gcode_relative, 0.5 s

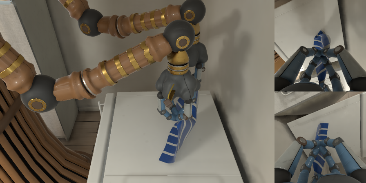R 676 -167 238, 4 -1 -100, -43 90 -3, 0, tips 0 -13 174, 12 -1 174, 1 5 169, -12 1 173. L 740 14 238, 4 -1 -100, 90 43 3, 3, tips 0 13 175, 8 2 171, -1 -9 172, -12 -2 174. Camera 583 -698 768, -5 78 -62, 100 3 -5

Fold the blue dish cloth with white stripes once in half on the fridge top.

T1 G91 G1 X-0.5 Y0.6 Z0.8
T2 G91 G1 X-0.9 Y0.1 Z1.2 A0.0 B0.0 C0.0 S0.0
